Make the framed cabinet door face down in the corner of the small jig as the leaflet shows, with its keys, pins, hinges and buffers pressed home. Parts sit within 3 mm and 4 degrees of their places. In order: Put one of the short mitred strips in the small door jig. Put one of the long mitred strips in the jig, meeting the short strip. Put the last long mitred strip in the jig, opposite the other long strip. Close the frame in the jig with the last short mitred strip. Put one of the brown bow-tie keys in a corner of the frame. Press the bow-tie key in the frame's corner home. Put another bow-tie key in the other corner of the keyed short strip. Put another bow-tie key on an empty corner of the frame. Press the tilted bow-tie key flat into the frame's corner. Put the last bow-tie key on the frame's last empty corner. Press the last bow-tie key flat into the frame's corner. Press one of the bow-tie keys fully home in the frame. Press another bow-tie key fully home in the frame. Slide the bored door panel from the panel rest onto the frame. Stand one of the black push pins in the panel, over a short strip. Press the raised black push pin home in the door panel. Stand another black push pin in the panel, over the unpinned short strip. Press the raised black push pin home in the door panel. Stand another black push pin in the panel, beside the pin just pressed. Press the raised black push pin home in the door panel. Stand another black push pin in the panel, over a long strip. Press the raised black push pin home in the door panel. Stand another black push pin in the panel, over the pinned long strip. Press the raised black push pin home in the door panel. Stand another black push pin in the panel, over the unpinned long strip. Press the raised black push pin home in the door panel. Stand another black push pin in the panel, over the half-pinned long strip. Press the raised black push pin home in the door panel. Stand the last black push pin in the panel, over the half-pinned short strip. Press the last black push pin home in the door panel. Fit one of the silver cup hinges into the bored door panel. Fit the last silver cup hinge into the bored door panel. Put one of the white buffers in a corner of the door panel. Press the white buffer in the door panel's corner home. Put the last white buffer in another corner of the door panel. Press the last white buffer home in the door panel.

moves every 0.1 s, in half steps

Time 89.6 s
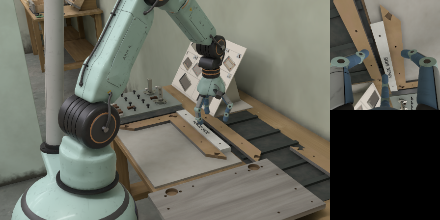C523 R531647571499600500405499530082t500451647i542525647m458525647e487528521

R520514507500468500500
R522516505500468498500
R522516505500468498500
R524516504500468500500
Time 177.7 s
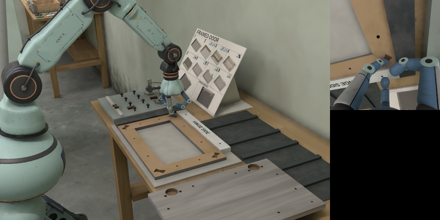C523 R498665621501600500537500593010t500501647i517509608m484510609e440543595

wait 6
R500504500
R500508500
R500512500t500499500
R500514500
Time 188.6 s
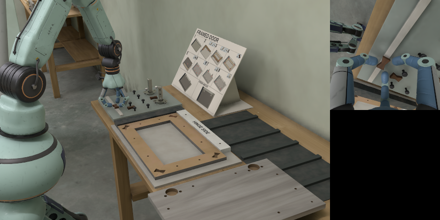C523 R437666650500600500591500540036t500474633i523513633m477513633e414530609

R500506500
R500506500
R500506502
R500506502
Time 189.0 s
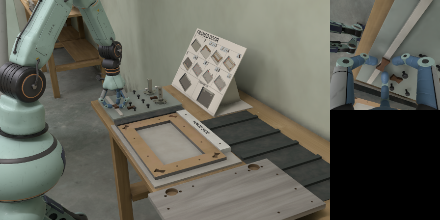C523 R437668650500600500591500540036t500474633i523513633m477513633e415531609

R500504500
hold
R500502500
R500502500
hold
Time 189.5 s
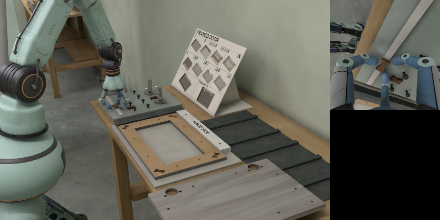C523 R437668650500600500591500540036t500474633i523513633m477513633e415532610

hold
Rt500505500i496498500m505497500
hold
Ri495498500
Rt500503500i495498500m505497500
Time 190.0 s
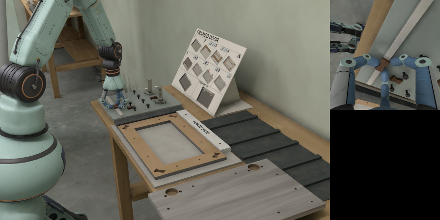C523 R437668650500600500591500540027t500479633i518511633m482511633e415532610

Rt500503500i496497500m505497500
Rt500503500i496497500m505497500
Rt500499500i500499500m505497500
Rt500501499i498498498m502498498
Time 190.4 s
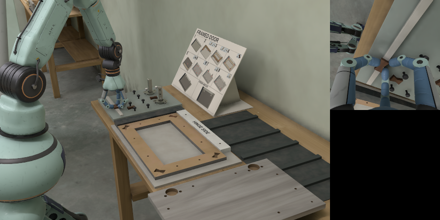C523 R437668650500600500591500540021t500480633i516509633m487508634e415532610

Rt500503497i495497496m504497496
Rm503497496
Rt500504498
Ri497496499m503497498
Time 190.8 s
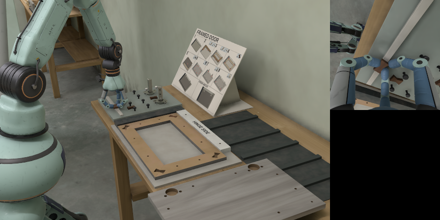C523 R437668650500600500591500540016t500481632i513510631m489506630e415532610

hold
Rt500502499i499496499m501500500
Rm499501501
Rt500502500i498498499m500500501
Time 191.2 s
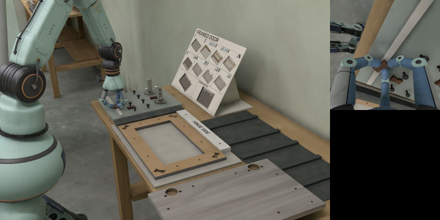C523 R437668650500600500591500540014t500482631i513507631m490506630e415532610

Rm501499500
Ri497501500
Rt500502500m502498499
Rt500502499i497500499m503498498
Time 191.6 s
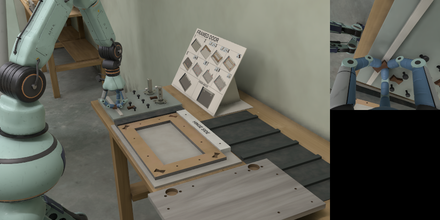C523 R437668650500600500591500540012t500483632i512508632m490506631e415532610

hold
hold
R500498500
R500494500
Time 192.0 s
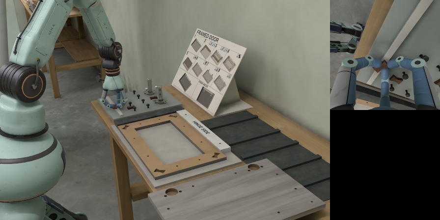C523 R437668650500600500591500540012t500483632i511508632m490506631e415532610

R500488500
R500484500
R500484500i498500500
R500484500
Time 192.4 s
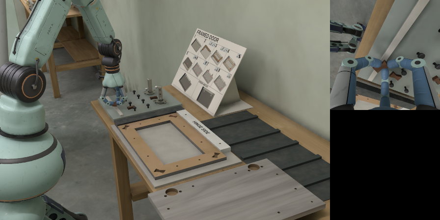C523 R437665650500600500591500540012t500483632i511508632m490506631e414530608

R500484500
R500486500
R500490500
R500494500
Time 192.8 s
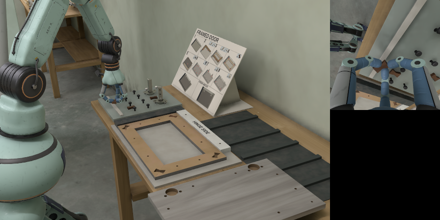C523 R437662650500600500591500540012t500483632i511508632m490506631e412528606

hold
hold
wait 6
R501492496500494500500
R504484491500484500500
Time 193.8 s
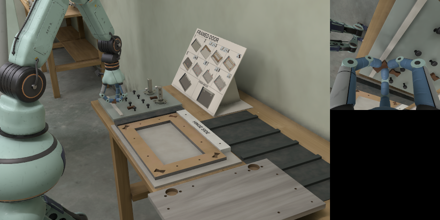C523 R437662650500600500591500541012t500483632i511508632m490506631e412528606

R504476484500474500500
R503474479500468500500
R504480476500464500500
R506490476500464500500t500501500i498499499m504497497
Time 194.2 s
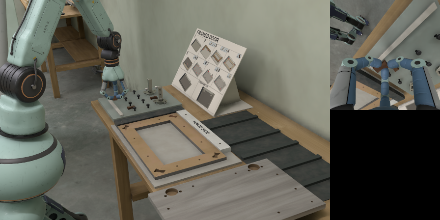C523 R438657646500600500581500559012t500483632i511508632m490506631e410524601

R506496476500464500500t500502500m505497497
R509496477500464500500t500502499i497499498m505497496
R508498475498464500500
R506500474498464500500
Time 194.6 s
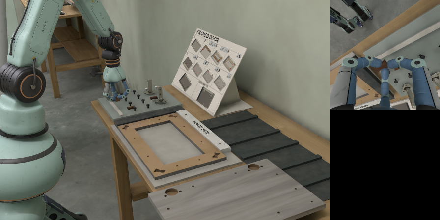C523 R440655640500600500559500581012t500483632i511508632m490506631e410523598

R506500474500464500500i498499499m504497497
R508498473500464498500
R508498473500466498500
R508498473500466500500
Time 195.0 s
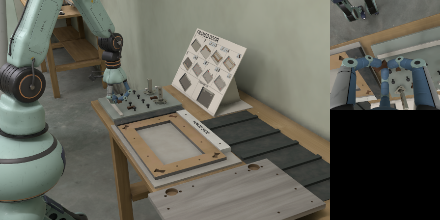C523 R441655634500600500535500594012t500483632i511508632m490506631e410522594

R508500475500464500500t500502499
R508500475500464500500i499500500m503498498
R508500473498464500500i498500499m504497497
R506500474498464500500i498499499
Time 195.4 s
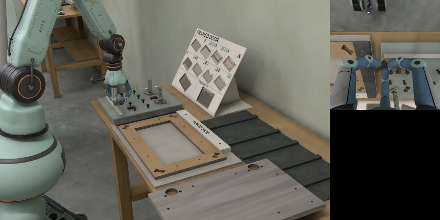C523 R443655629500600500508500600012t500483632i511508632m490506631e410521592

R504500476500464500500
R504500476500464500500
R505500478500464500500m505497496
R505500480500464500500
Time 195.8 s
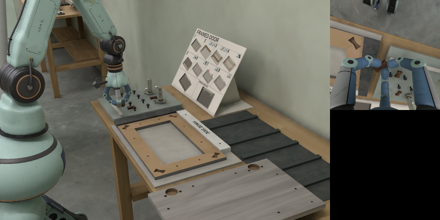C523 R444655623500600500480500598012t500483632i511508632m490506631e410520590

R507500478500464498500
R507500478500464498500
R505500478498464500500
R505502478499464502500
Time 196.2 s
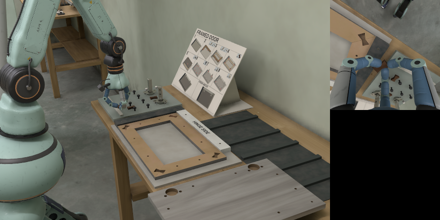C523 R445655619500600500454500589012t500483632i511508632m491506631e410520588

R505502478500464502500
R507502478500464502500
R505502478500464500500i498500499m504497497
R505502480500466500500
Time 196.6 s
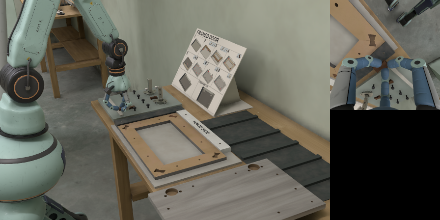C523 R447656614499600500431499573012t500483632i511508632m490506631e410519586

R505504480500464500500
R505504480499464502500i499500499m503498498
R503504481499464502500
R504506483500464500500
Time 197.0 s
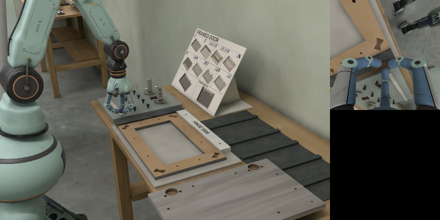C523 R448657610498600500414498552012t500483632i512508632m490506631e411520585

R503508481500464500500
R503508481500464502500i498499499m504497497
R504508483500464502500i497499499
R506506482500464500500t500503499
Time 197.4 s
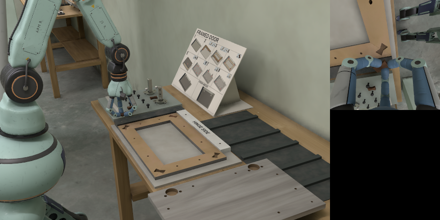C523 R448658605497600499404497526012t500483632i511508632m491506631e413520584

R506506482500464500500
R503506481500466502500
R504506483500468502500
R503506487500472500500t500501499i499499499m502498498
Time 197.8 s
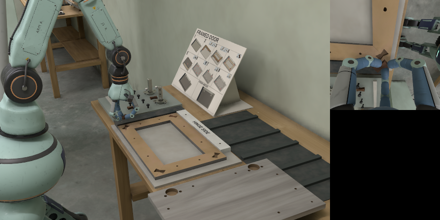C523 R449659602496600499400496503012t500484633i511508632m490506631e414521583

R502506491498480500500
R500504494498486500500m503497498
R501502498500492500500
hold
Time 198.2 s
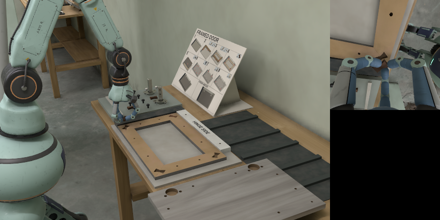C523 R450660600496600498401496488012t500483632i511508632m490506631e415521583

R500500500
hold
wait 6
R500504500
R501508498502500501500
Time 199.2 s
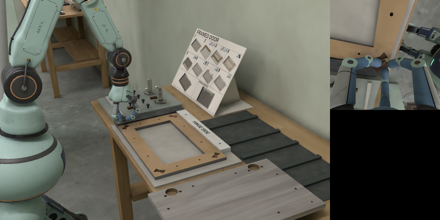C523 R450661600496600498401496488012t500483632i511508632m490505631e416521584

R501510498
R502510500502500501500
R500512500
R500512500500502502500
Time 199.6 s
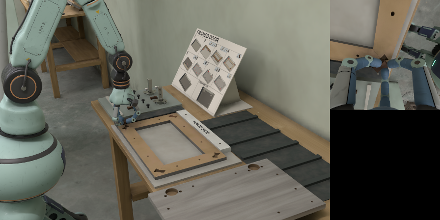C523 R450664600495600500401495489012t500483632i511508632m490505631e418523584

R500512498501502504500
R501510498503500503500
R500512500
R500512500502500501500
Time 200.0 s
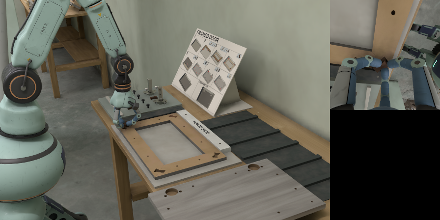C523 R450666600493600501401493489012t500483632i511508632m490505631e421524585

R500510500
R500508500502500501500
R500506500
hold
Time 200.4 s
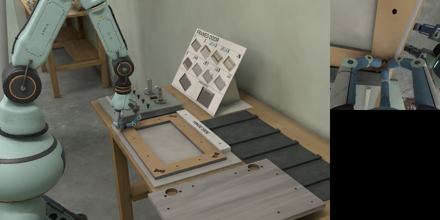C523 R450668600492600503401492489012t500483632i511508632m490505631e423525585

hold
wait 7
R498502500499500502500
hold
R500502502
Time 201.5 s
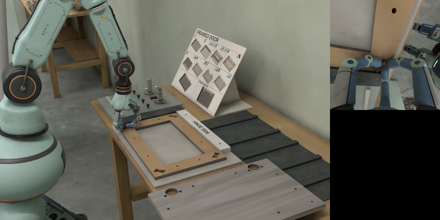C523 R450668600491600502401491489012t500483632i511508632m490505631e423526585

R500502502500502500500
hold
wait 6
R500502500
hold
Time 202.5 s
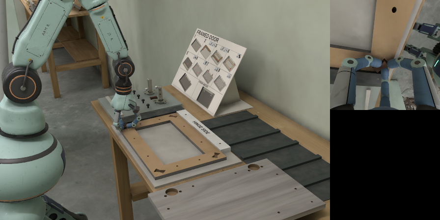C523 R450668600491600502401491490012t500483632i511508632m490505631e424526585

R500502500
hold
R498502500
hold
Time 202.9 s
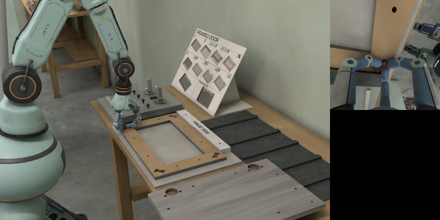C523 R450669600491600502401491490012t500483632i512508632m490505631e424526586

R500500500
Rt500502499m503497497
hold
Ri499500500
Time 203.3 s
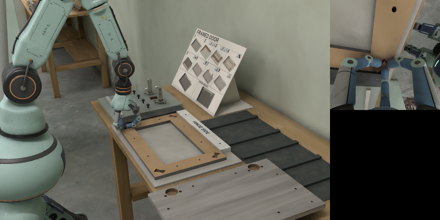C523 R450669600491600502401491490012t500483632i512508632m491505631e424526586

hold
hold
Rm503498498
hold
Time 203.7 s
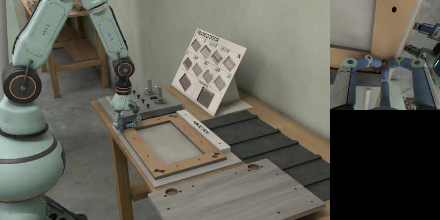C523 R450669600491600502401491490012t500483632i512508633m491505631e424526586

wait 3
Rm502498498
Rt500501500i499500500m501499500
Rt500499500i501500500m499500500
Rt500497500i503502500m497502500
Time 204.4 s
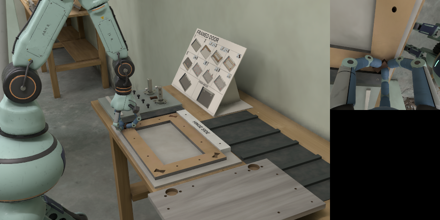C523 R450669600491600502401491490013t500483632i512508633m490506631e424526586

Rt500496500i504502500m497502500
hold
Rt500497500
hold
hold
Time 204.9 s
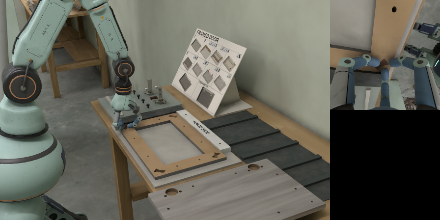C523 R450669600491600502401491490021t500478632i516510633m487508631e424526586

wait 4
Rt500499501
hold
Rt500500501
R500494500
R500486500
R500484500t500502500i501500500m497502500
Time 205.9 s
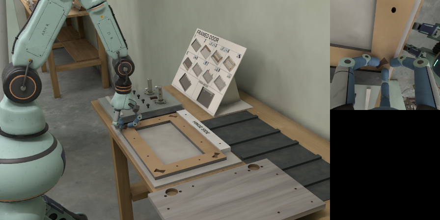C523 R450667600491600502401491490021t500478633i516510633m487508631e422525585

R500484500m496502501
R500488500
hold
hold
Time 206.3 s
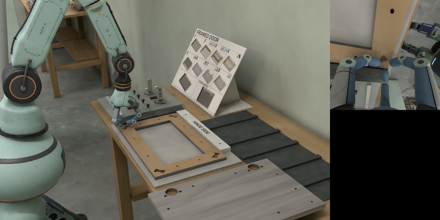C523 R450665600491600502401491490023t500480632i517510633m484509632e420524584

R499494511500498498500t500497500i503501499m496502500
R498486523499494496500t500490501i509504500m491505501
R499478535499492496500
R501474543499492494500t500494500
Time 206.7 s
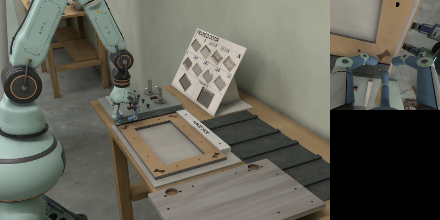C523 R449662605493600501401493486038t500472633i523513633m477513633e417523585

R500476548500492494500
R498478548500490494500
R500482548500490494500
R502488549500492494500
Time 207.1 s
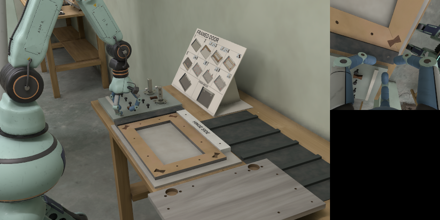C523 R449657615498600500402498479043t500470633i525514633m475514633e413521587

R503494551499492496500
R503498551500492498500
R503500551500492500500
R502502549502492500500
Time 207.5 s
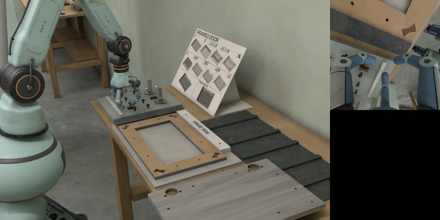C523 R450656626500600499404500473043t500470633i525514633m475515633e413522592

R503504551502492500500
R504502550500492500500
R505502554500492502500
R505504554502492501500
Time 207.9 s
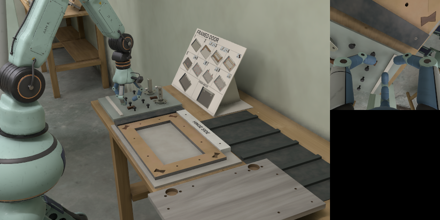C523 R451657636500600499405500468043t500470633i525514633m475515633e415525598

R503506547502492500500
R504504540500494500500
R504504532500496500500
R503504522
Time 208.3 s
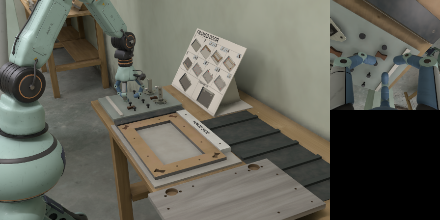C523 R452658647500600500407500463043t500470633i525514633m475515633e417529603

R502504510
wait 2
R500500500
hold
R500500500500498500500
